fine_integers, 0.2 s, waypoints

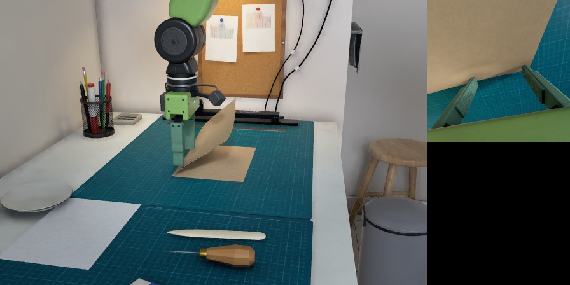R 847 -12 35, 0 0 -100, -3 100 0, 93. Base. Camera 572 921 387, 21 -92 -32, -98 -22 -1
84722,-1200,3459,-533,31405,-37,9329,0,0,0

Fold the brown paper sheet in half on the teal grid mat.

85124,-2545,4259,-523,31414,-29,8328,-1,-13,-4
